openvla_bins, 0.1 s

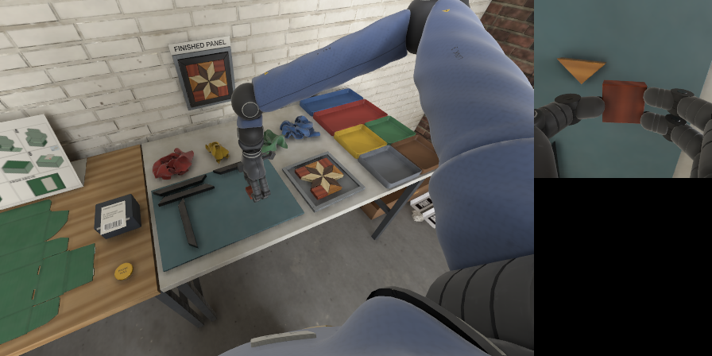R -49 43 840, -1 67 75, 45 67 -59, 41, tips 0 -32 159, 15 31 161, -15 31 160. Camera 1530, 0 -67 -74

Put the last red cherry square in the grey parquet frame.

150 125 131 128 128 128 43 128 129 127 128 128 128 128 127 128
